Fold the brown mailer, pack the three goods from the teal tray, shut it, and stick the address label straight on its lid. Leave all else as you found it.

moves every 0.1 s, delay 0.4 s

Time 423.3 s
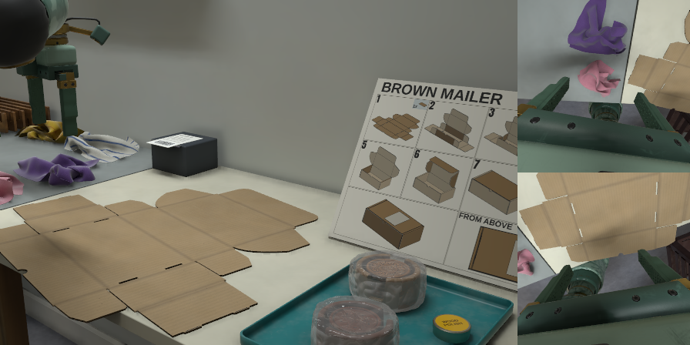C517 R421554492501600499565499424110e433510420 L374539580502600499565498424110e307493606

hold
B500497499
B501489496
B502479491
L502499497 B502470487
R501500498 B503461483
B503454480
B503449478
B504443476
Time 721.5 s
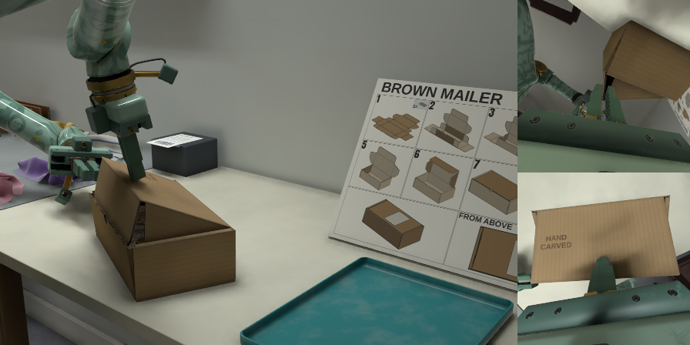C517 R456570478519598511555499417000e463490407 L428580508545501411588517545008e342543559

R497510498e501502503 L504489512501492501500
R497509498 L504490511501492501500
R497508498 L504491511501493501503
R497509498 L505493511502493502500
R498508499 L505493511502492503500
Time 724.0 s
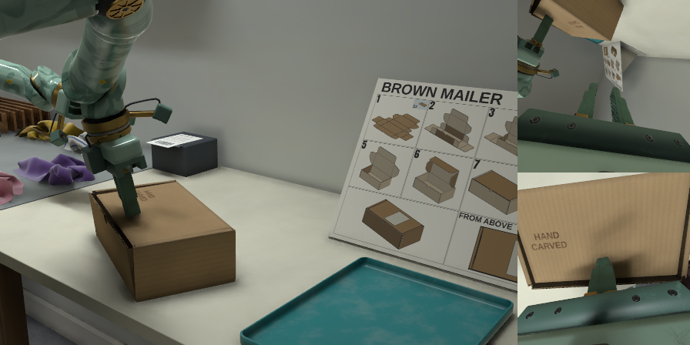C517 R453585477519598511555499417000e464497411 L440562536586521454544516588024e324527561

L503505503503498501500
L506511508507495501500
L509516513510493501500e506499502
L510521517513491501500
L511524523517488502500
L510527527521486503500
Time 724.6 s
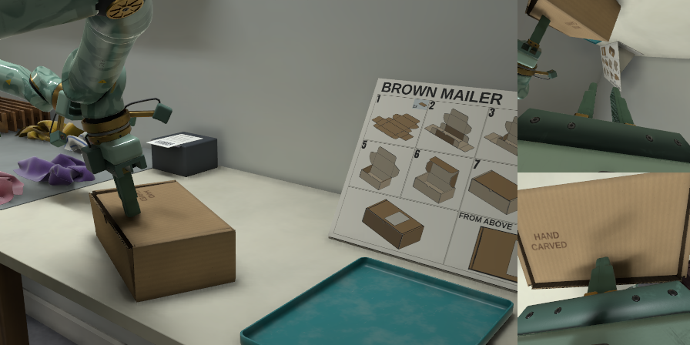C517 R453585477519598511555499417000e464497411 L441564538587523457541513590024e325528561

L508528531524486504500
L506528535526485506500e513500501
L502525537528484507500
L497523538530485508500
L494517538531486508500
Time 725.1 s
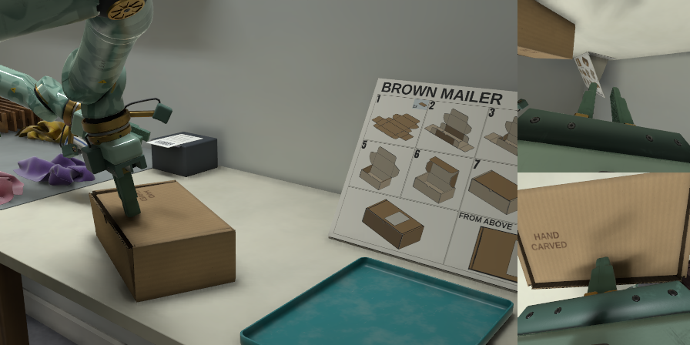C517 R453585477519598511555499417000e465497411 L446575548592534481524489596024e329529562

L491512537532486509500e515501501
L489506534532487509500
L488499530530488509500e513500500
L486496526529489509500
L487492521526491509500e512500500
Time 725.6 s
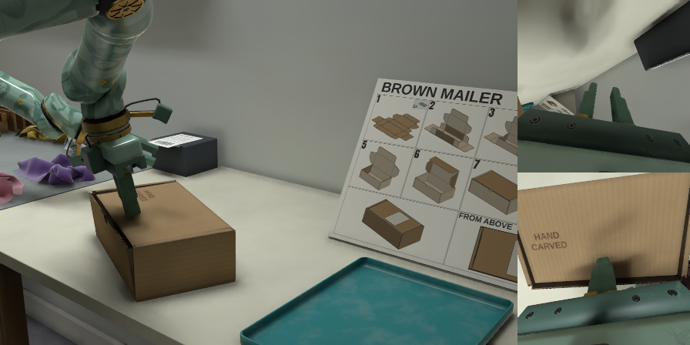C517 R453585477519598511555499417000e464497411 L447589569586543528504441580024e335530562

L488491517523492508500
L491489512519493506500
L493491508515495505500e508500499
L495493505511497504500
L497495503506498502500
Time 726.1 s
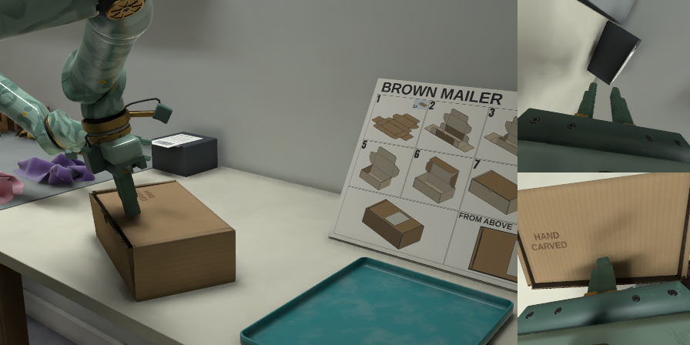C517 R453585477519598511555499417000e465497411 L439588587569528567506406534024e343531562

hold
hold
hold
R500499499 L500500499
R500496499e499496498 L500501500e504497499
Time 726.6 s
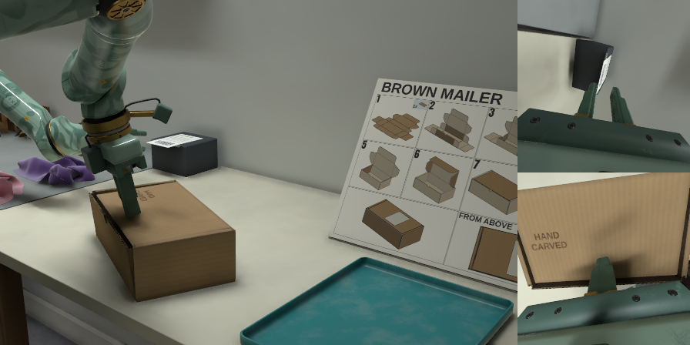C517 R453585477519598511555499417000e465497411 L436585590563518576511402514024e345531562

R500491500e498493498 Le505495497
R500486500e497490497 Le505494496
R499484499e497488496 L499500499e507493495
R499483499e496486496 L500501499500500500500e507492494
R500481500e496485496 Le507491493
R500481500e496485496 Le507491492
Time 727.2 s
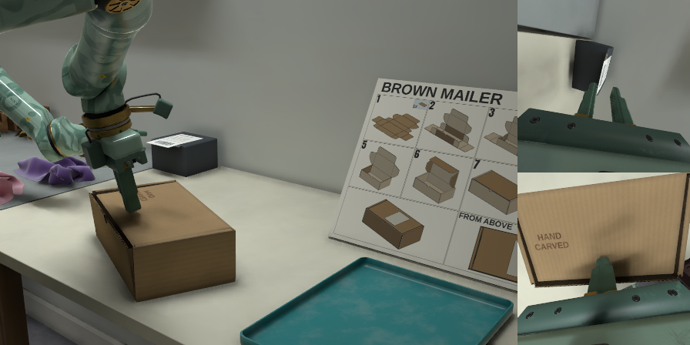C517 R453581477519598511555499417000e464494410 L437585590562518576511402514024e347529561

R500481499e496485496 L499500499e507490492
R500483499e496486497 Le507491492
R500484500e497488497 Le506492493
R499487500e498492498 L499499500e504494494
R500491500
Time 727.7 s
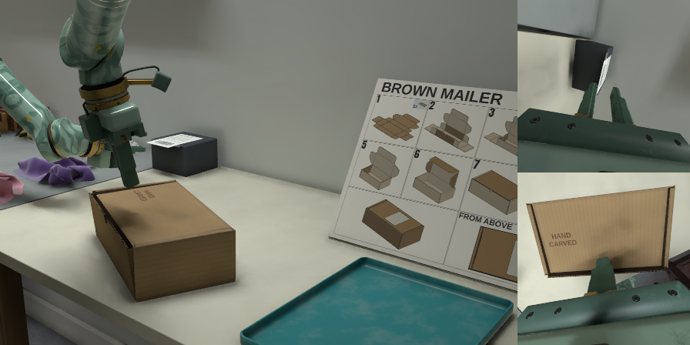C517 R453572477519598511555499417000e462488408 L437585590562517576510402514024e350525558

R500495500e500498498 Le502497498
hold
hold
hold
L500498499
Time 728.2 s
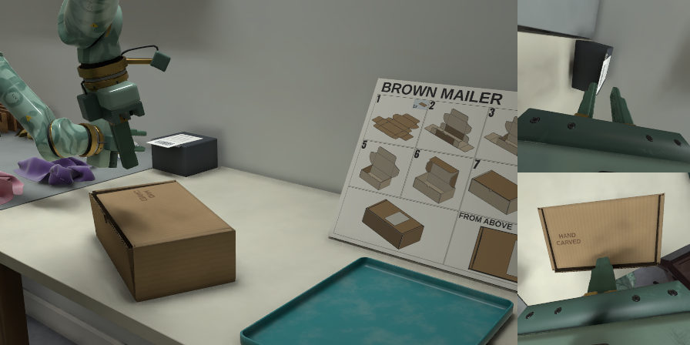C517 R453566477518598511555499417000e461482407 L436585590563518576511402514024e352521554

hold
L500499500
L502501502501500499500
L504503505501500499503
L506504508501500499500
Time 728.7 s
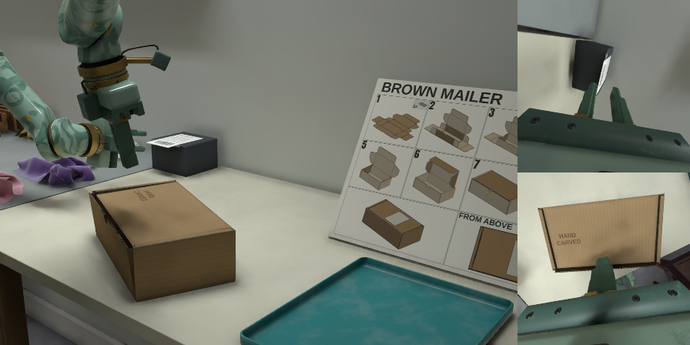C517 R453565477519598511555499417000e461482407 L437585590563518576511402514024e353521554

L506505509502500499495
L507505509502500499500
L508504510501500499500
L509504510501500499500
L509503510
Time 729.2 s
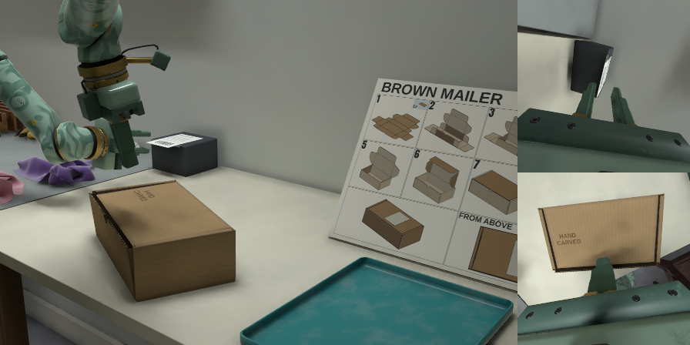C517 R453565477519598511555499417000e460482407 L439587594563515576509401512023e356523552

L508501509
L507500508500500500503
L505500506
L504500503500500500495
L502499501
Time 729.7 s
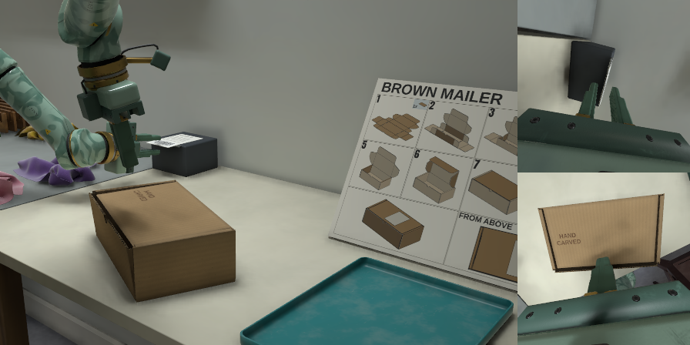C517 R453565477519598511555499417000e460482407 L444589599563513577508401510022e361526550

hold
hold
hold
hold
L499499500500500500480
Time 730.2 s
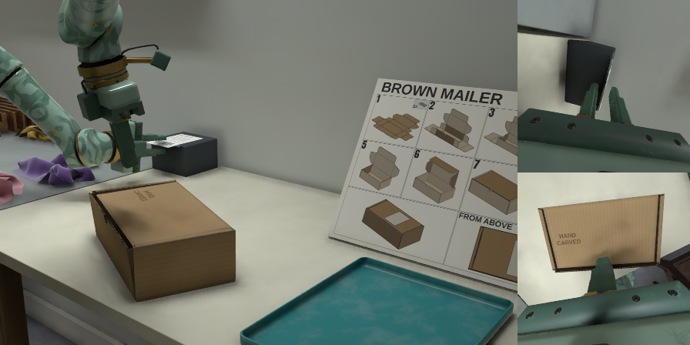C517 R453565477519598511555499417000e460482407 L446589601563513577508401510020e363527548

hold
hold
hold
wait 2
L500501500
L501499500
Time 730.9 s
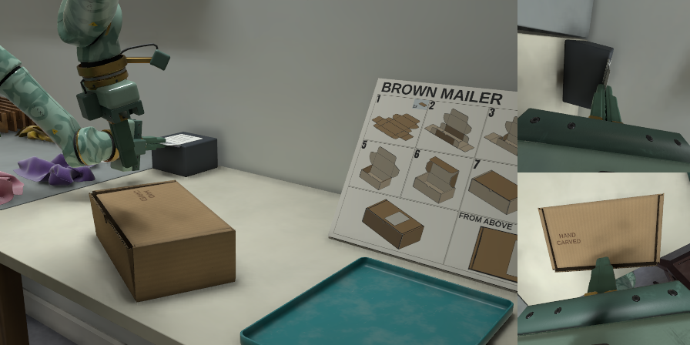C517 R453565477519598511555499417000e460482407 L446588601563512577507401509000e363527548

L501496500
L501493501500500500500
L501493501
L501494501
L501496501
hold
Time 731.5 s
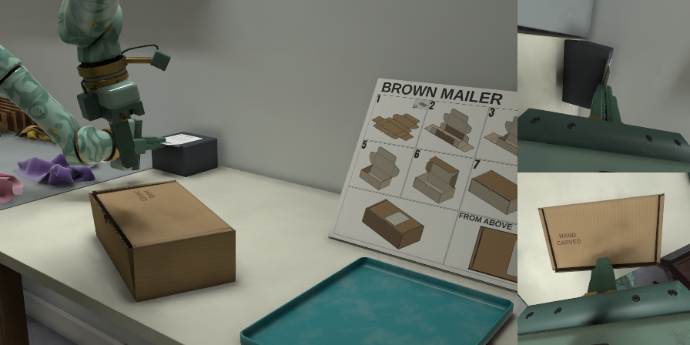C517 R453565477519598511555499417000e460482407 L446587601563512577507401510000e362525549

hold
hold
L500494499
L500489498
L499484496
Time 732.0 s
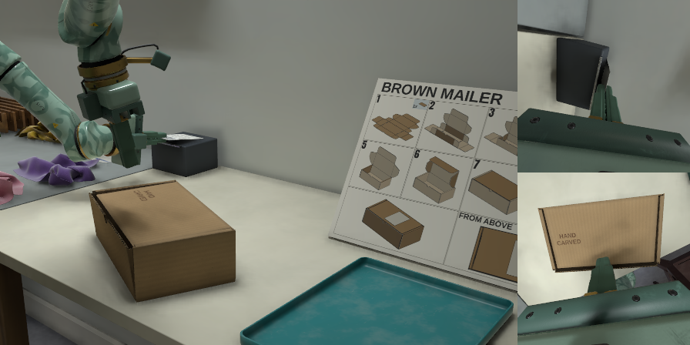C517 R453565477519598511555499417000e460482407 L447585602563512577507401510000e362524550

L499481493500501500500
L499481489500502500500
L498484485500503500500
L497487481500503500500
L498490478500503500500e494492504
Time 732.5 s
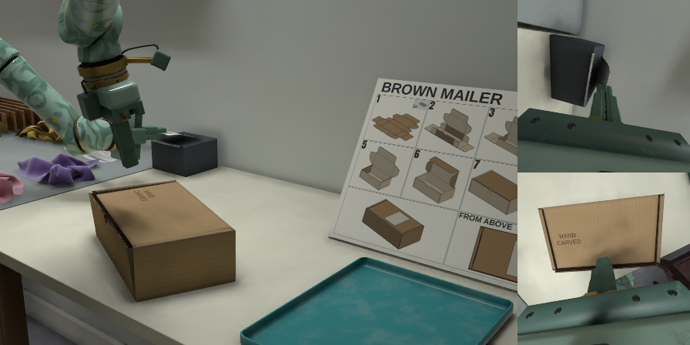C517 R453565477519598511555499417000e460482407 L447581601563512577507401510000e360522551

L499491476500504499500
L499492476500504499500
L500491478500503500500
L499492481501503500500
L499494485
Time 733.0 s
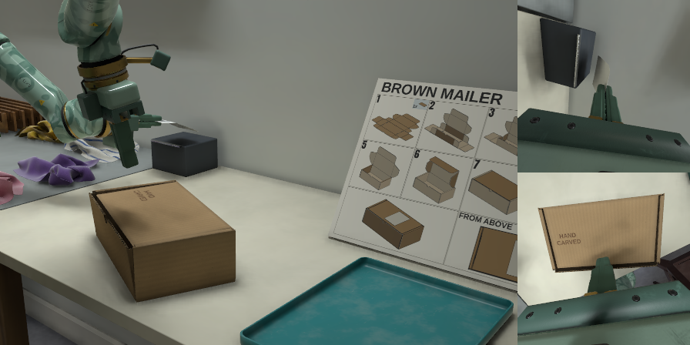C517 R453565477519598511555499417000e460482407 L446573592567513574508401510000e355516555

L499496489500502500500
L499498494
L499499498
hold
hold
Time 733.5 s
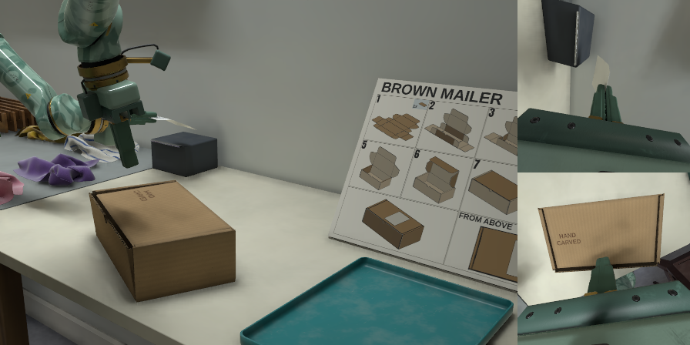C517 R453565477519598511555499417000e460482407 L445569580571512569508401509000e352514556

R503497500500501501500 L499500491
R506495501499502503500 L498500481500502500500
R510492501498503504500 L498498470500503500500
R512491501497503504500 L497497464500504500500
R514491502497503505500 L498499460500504500500e504504498
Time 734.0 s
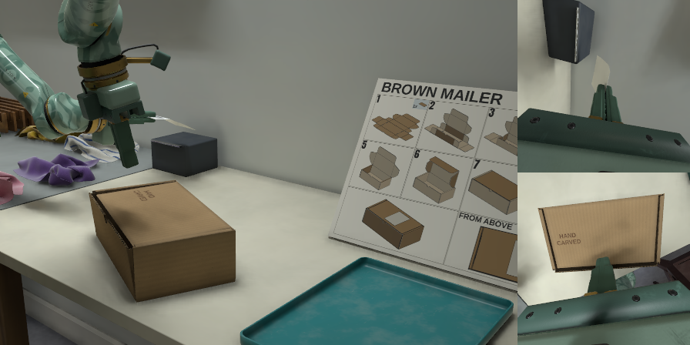C517 R453565477518598511555499417000e461482407 L445569579572512569508401509000e352514556

R514491502497504505500 L499500460500504499500
R514491502497504505500 L500499459500505499500
R513490502498504505500 L500498459500505500500
R512491502498503504500 L499498458500504500500
R511492502498503504500 L500498457500504500500
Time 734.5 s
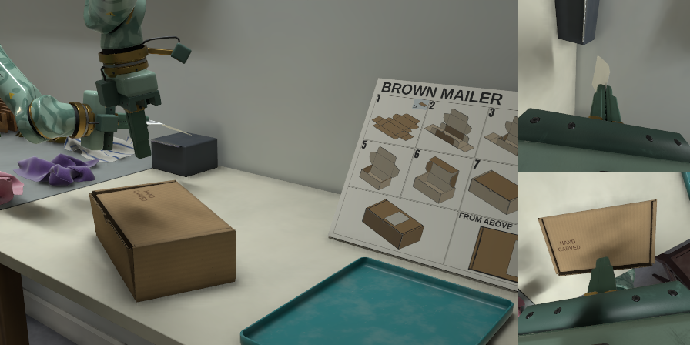C517 R460561478511599506550499414000e461482407 L444568561576513564509401509000e353517555

R508494502498503503500 L501500457501504500500
R505496502498502502500 L502500458501504499500e517514488
R502498501 L502500458500504499500
L502500458500503500500
R500499499 L503500458500503500500
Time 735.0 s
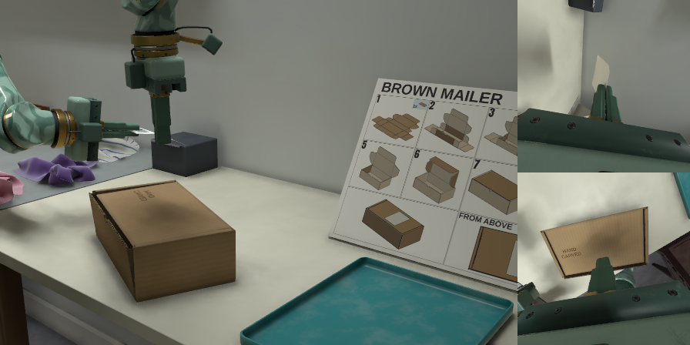C517 R467556480502600501544500410000e460484409 L444568537581513557510401508000e358524551

L504500458500504500500
L505500459500503500500
L506501459500503500500
L507502459500503500500
L507502461500503500500e519514475
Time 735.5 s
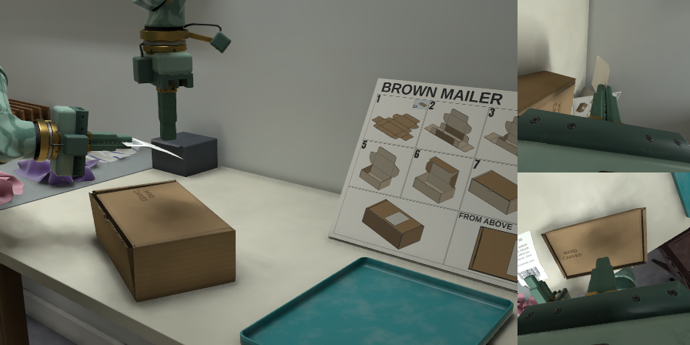C517 R468556480501600499543499410000e459484410 L445568517584512553510401507000e365531545

L509503462500503500500
L511503463500503500500
L510502464500503500500
L507502467500503500500
L505501475
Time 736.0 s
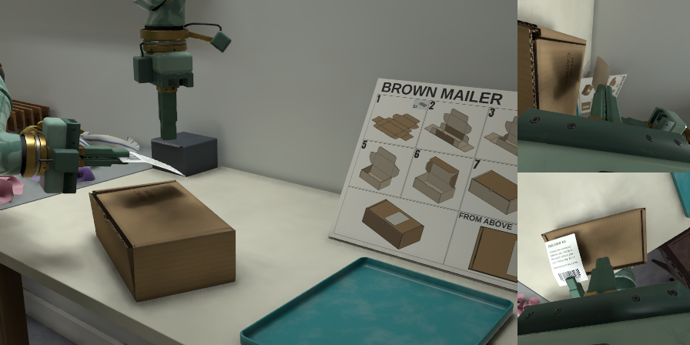C517 R468556480501600499543499410000e460484410 L448569494587513548511401507000e375541532

L504500483
L502500491500501500500
hold
hold
R500502500 L500501501499500499500
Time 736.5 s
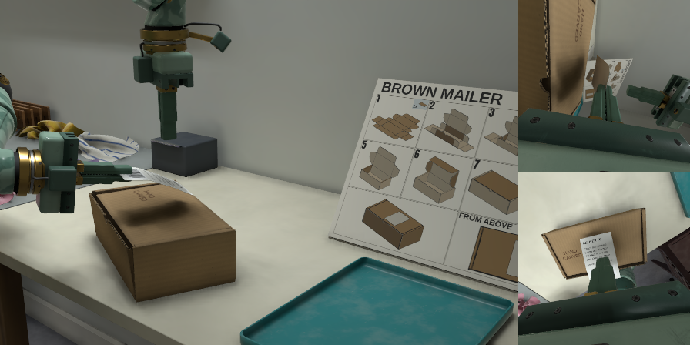C517 R468556480501600499543499410000e460484410 L453570476589512544511401506000e382546519

R501505500500500500514 L502504502
R502508501500500500507 L503506502
R502510501500500500497 L504507502
R502511501 L504507502
R502510501500500500505 L504507502
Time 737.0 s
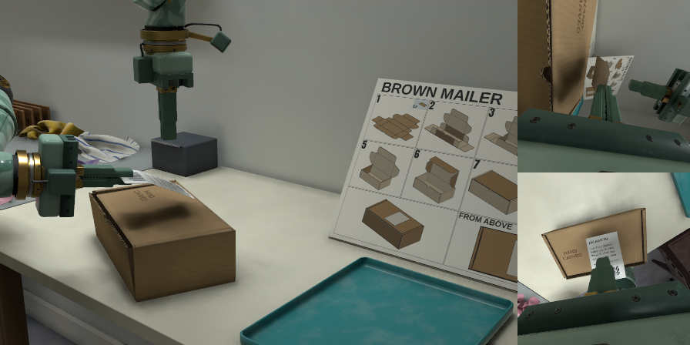C517 R468556480501600499543499410000e460484410 L454571474589512543510401507000e383547517

R501509501 L503508501
R501509501501500500503 L502507500
R502510502 L500506499499500501500
R502510502 L499506499499500502500
R502510501 L499505499499500503500
